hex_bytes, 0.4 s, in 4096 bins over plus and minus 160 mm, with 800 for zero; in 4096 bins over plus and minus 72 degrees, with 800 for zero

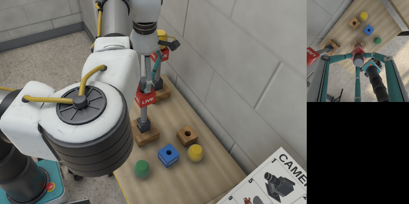R -9 574 542, 0 100 0, -72 0 -69, 40, tips 0 -27 200, 23 13 199, -23 13 199. Camera 864, 3 77 63, 100 -3 0

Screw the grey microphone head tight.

8048037F67FA80C835D0880084C7FF7CC7E580082B7E4801
